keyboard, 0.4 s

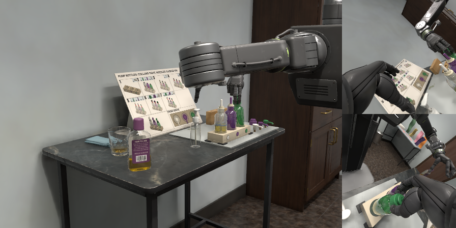R 279 245 1460, 1 100 0, -32 0 -95, 26, tips 12 19 104, 20 56 105, 5 60 105, -9 36 49, -19 34 44. L 84 176 1283, -7 77 64, 9 64 -76, 80, tips 13 7 104, 18 -86 105, 3 -85 106, -11 -86 103, -24 -86 87. Base. Camera 397, 0 20 98, 100 1 0

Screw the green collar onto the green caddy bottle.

R> d6 f1 s1 x15 thumb 1 2 -1 middle 0 -1 0 ring 0 0 -1 L> x1
